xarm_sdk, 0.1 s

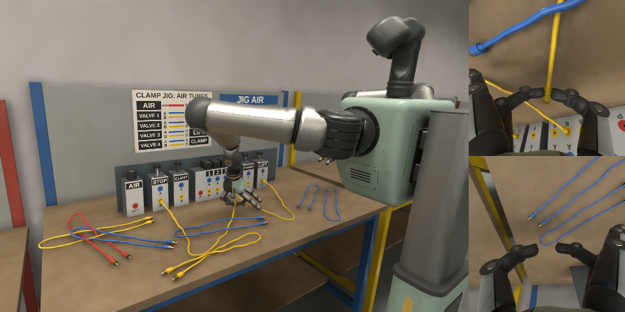R 477 -364 186, 9 0 -100, 0 100 0, 24, tips 0 -22 129, 23 100 132, 0 20 130, -23 99 132. L 550 192 34, 16 -22 -96, 66 75 -6, 6, tips 0 14 127, 23 -102 130, 0 -10 130, -23 -103 128. Base. Camera -337 809 527, 80 -54 -25, -55 -83 4
right.set_servo_cartesian([476.8, -364.3, 185.7, -179.8, 5.1, -179.8])
right.set_gripper_position(165)
right.move_thumb(0.0, -21.8, 128.7)
right.move_index(23.0, 99.7, 131.8)
right.move_middle(0.0, 20.3, 130.5)
right.move_ring(-23.0, 99.4, 132.0)
left.set_servo_cartesian([549.7, 191.7, 34.4, -176.3, 15.6, 139.6])
left.set_gripper_position(43)
left.move_thumb(0.0, 14.3, 127.5)
left.move_index(23.0, -101.5, 130.2)
left.move_middle(0.0, -9.8, 129.8)
left.move_ring(-23.0, -103.0, 128.3)
base.move(0.0, 0.0, 0.0)

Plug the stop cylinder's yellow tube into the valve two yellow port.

right.set_servo_cartesian([475.9, -364.4, 186.0, -179.8, 5.1, -179.8])
right.move_thumb(0.0, -22.0, 128.5)
right.move_index(23.0, 103.2, 128.4)
right.move_middle(0.0, 20.2, 130.6)
right.move_ring(-23.0, 102.9, 127.9)
left.set_servo_cartesian([567.3, 189.7, 70.8, -174.8, 15.2, 147.0])
left.set_gripper_position(0)
left.move_thumb(0.0, -2.8, 116.9)
left.move_index(23.0, -104.2, 127.5)
left.move_middle(0.0, 17.5, 108.9)
left.move_ring(-23.0, -103.1, 128.2)
